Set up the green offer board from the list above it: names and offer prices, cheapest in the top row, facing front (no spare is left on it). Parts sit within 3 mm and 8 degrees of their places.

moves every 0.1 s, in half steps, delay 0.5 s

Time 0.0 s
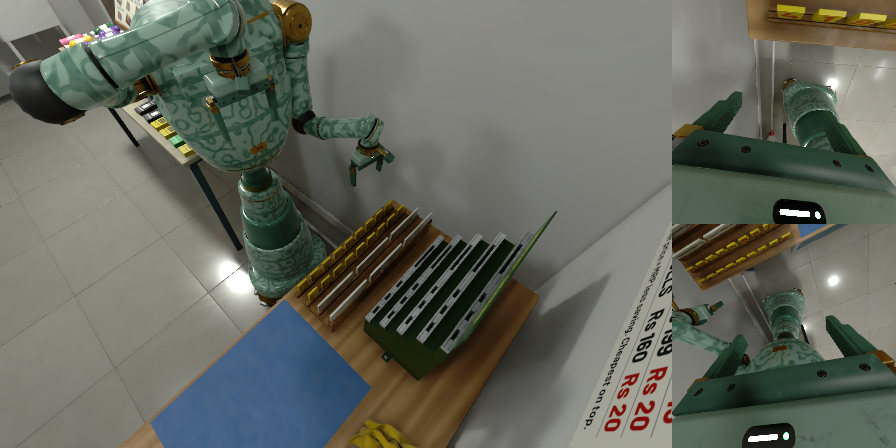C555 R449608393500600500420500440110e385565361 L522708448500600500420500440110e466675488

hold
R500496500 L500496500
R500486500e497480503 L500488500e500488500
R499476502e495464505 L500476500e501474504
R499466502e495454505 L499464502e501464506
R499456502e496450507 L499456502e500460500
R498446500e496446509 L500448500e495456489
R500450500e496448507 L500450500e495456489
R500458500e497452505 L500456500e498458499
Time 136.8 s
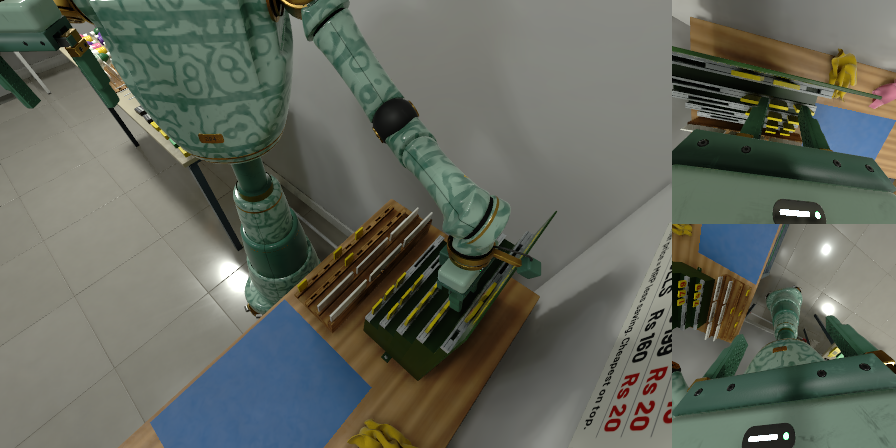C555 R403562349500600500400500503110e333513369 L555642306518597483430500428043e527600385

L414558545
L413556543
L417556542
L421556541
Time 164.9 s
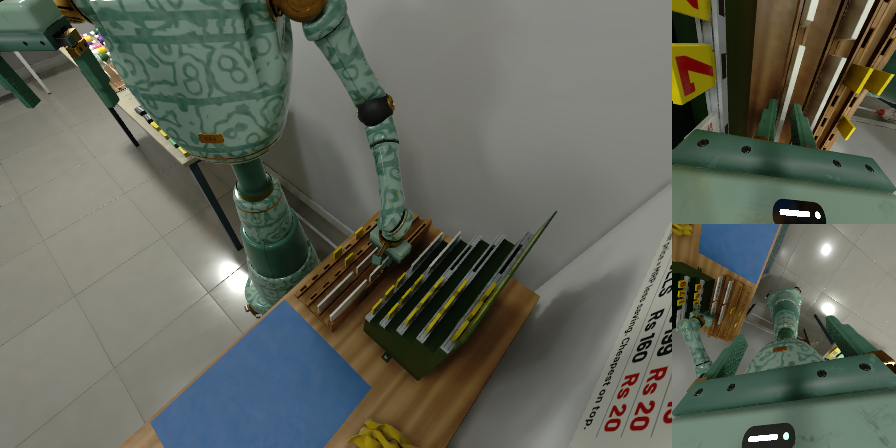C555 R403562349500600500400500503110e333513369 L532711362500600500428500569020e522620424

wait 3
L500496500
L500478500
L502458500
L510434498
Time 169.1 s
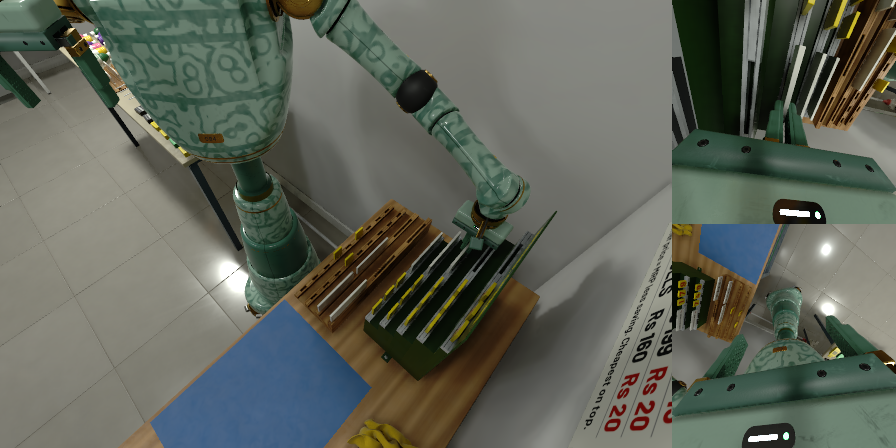C555 R403562349500600500400500503110e333513369 L577670348500600500428500569005e542599410

hold
hold
hold
L500500502500500500515
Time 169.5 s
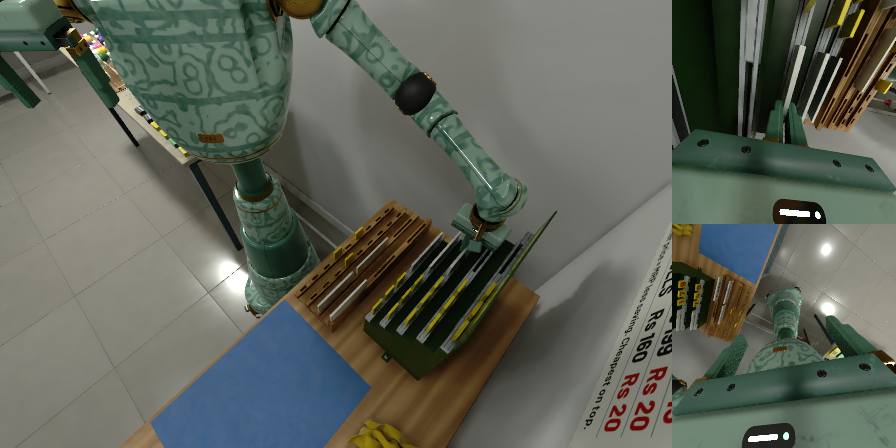C555 R403562349500600500400500503110e333513369 L577672348500600500428500569005e541600409

hold
L500498500
hold
L498498500
L499496502
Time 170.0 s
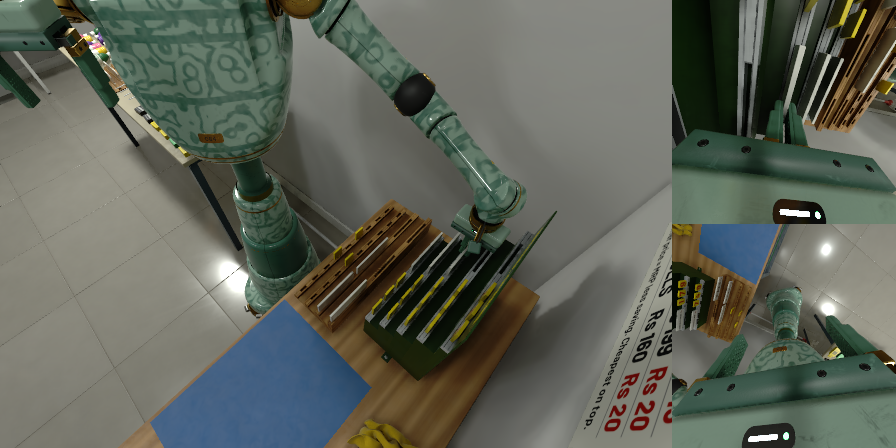C555 R403562349500600500400500503110e333513369 L577673348500600500428500569005e541600408

L499482502
L498466500
L493454497
L484452500
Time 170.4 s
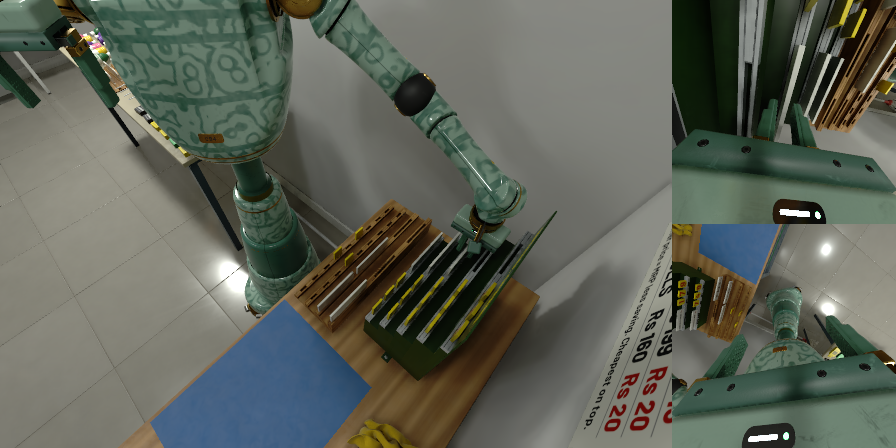C555 R403562349500600500400500503110e333513369 L577673348500600500428500569020e541600408

L460474511
L434502524
L416526536e486526557
L409540542e478532556
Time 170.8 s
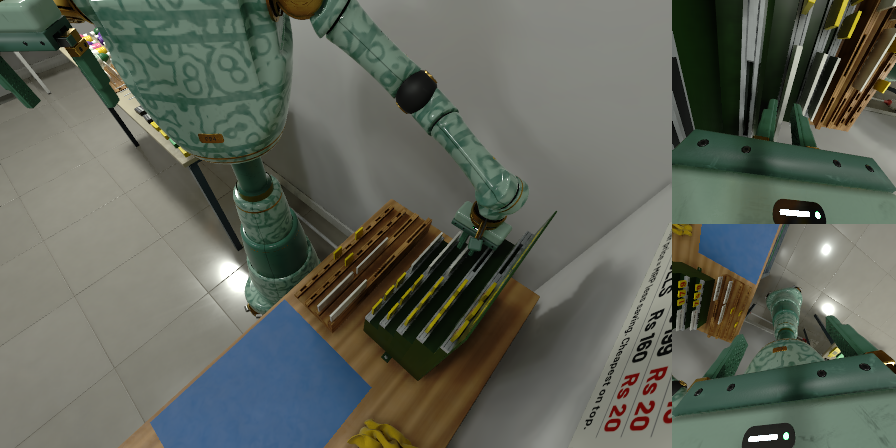C555 R403562349500600500400500503110e333513369 L577669348500600500428500569020e542599410

L411550539e474532549
L414556536e471532542
L418560536e467534536
L420562535e462534531
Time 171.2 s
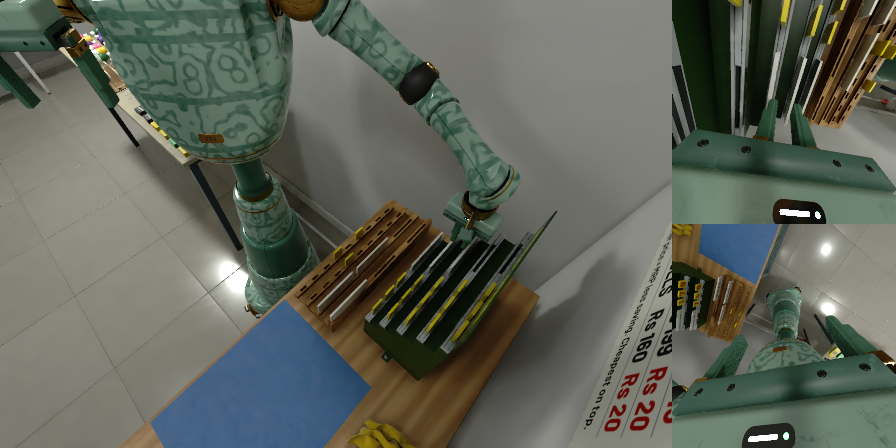C555 R403562349500600500400500503110e333513369 L568663350501600500428501569020e544599418

L424568534
L428576535
L434582534
L445584529
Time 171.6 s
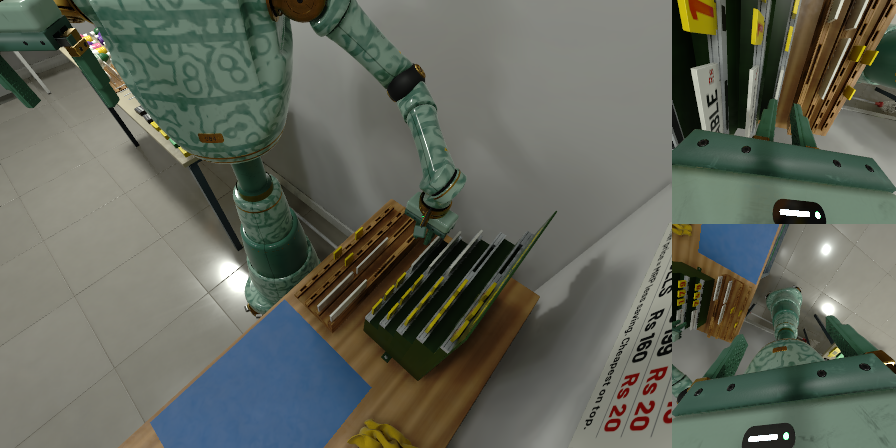C555 R403562349500600500400500503110e333513369 L549674358501600500428501569020e539606429

L462582521
L476572514
L489554507
L497538503
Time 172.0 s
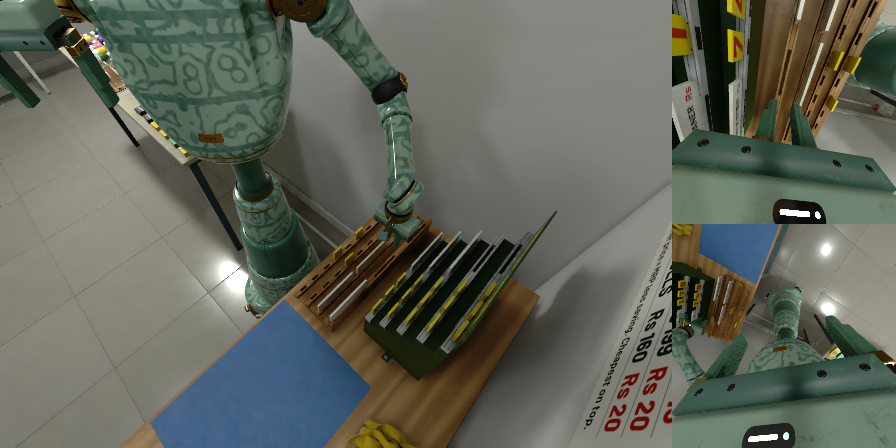C555 R403562349500600500400500503110e333513369 L532690366500600500428500569020e529614436

L500528500
L501522498
L500514500
L500506500
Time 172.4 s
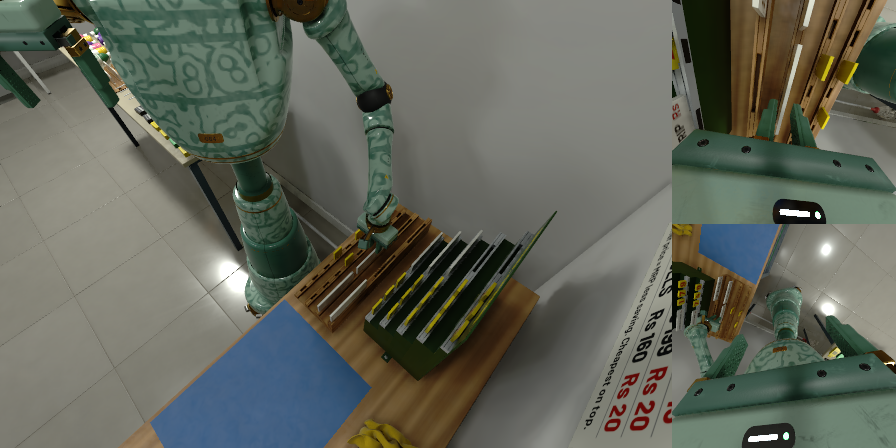C555 R403562349500600500400500503110e333513369 L523708371500600500428500569020e521619435

L500502502
hold
hold
L500500500
